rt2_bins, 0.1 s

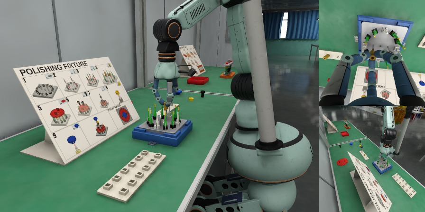R 241 259 117, 2 -5 -100, 43 90 -3, 11, tips 0 -12 146, 13 7 147, -12 7 147. Base. Camera -66 1028 347, 38 -88 -29, -92 -40 0

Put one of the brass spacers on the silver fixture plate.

0 128 128 127 128 128 128 255 128 128 128 128 128 128 128 128 128 128 128 128
